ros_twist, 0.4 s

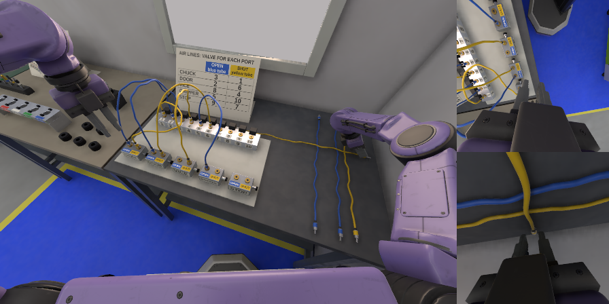R 547 -598 896, -22 -67 -71, 95 -31 0, 24. L 451 299 1165, -6 -7 -100, -71 70 0, 19. Base. Camera 124 -2 1486, 60 -2 -80, -3 -100 0

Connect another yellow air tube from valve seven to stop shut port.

right_twist: {linear: {x: -0.009, y: -0.034, z: -0.031}, angular: {x: 0.00, y: 0.00, z: -0.01}}
right_gripper: {position: 0.024}
left_twist: {linear: {x: 0.000, y: 0.000, z: 0.000}, angular: {x: 0.00, y: 0.00, z: 0.00}}
left_gripper: {position: 0.019}
cmd_vel: {linear: {x: 0.000, y: 0.000}, angular: {z: 0.000}}
